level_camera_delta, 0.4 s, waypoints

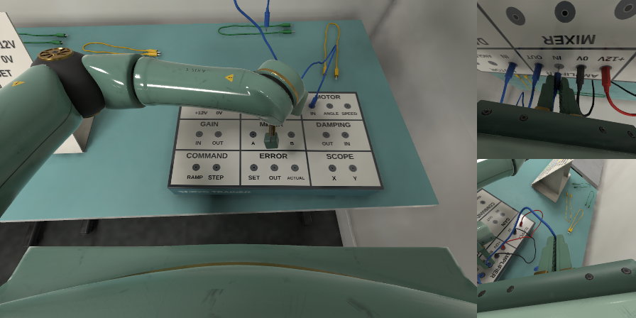R 46 150 449, -81 58 -4, -45 -59 67, 3. L 98 403 340, 23 76 61, -94 0 35, 11. Base. Head 0 66. Camera 499, 0 91 40, 100 0 0

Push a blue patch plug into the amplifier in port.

R500500500500500500498 L500519500499500500489
